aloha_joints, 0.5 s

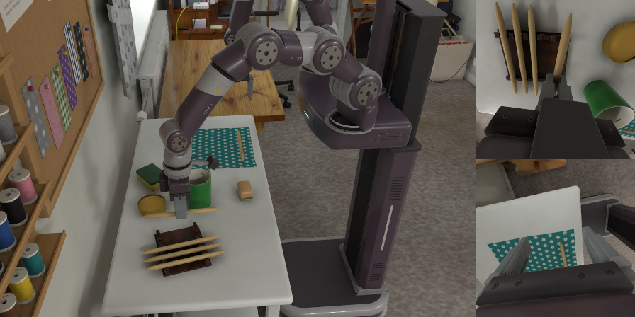R joints 14 17 29 119 -1 15 -103, 341 -257 111, -1 0 -100, -100 1 1, 94. L joints 18 47 19 73 0 39 -12, 522 339 86, 2 1 -100, 10 -100 -1, 10. Torso joints 728. Base. Camera 434 1219 833, -6 -83 -56, -100 7 -1
[0.313, 0.815, 0.339, 1.273, -0.007, 0.686, -0.209, 0.11, 0.239, 0.301, 0.504, 2.076, -0.012, 0.267, -1.791, 1.00, 0.728, 0.000, 0.000, 0.000]

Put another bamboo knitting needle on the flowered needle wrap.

[0.156, 0.546, 0.388, 1.510, -0.006, 0.681, -0.415, 0.00, 0.239, 0.302, 0.504, 2.075, -0.011, 0.267, -1.792, 1.00, 0.728, 0.000, 0.000, 0.000]
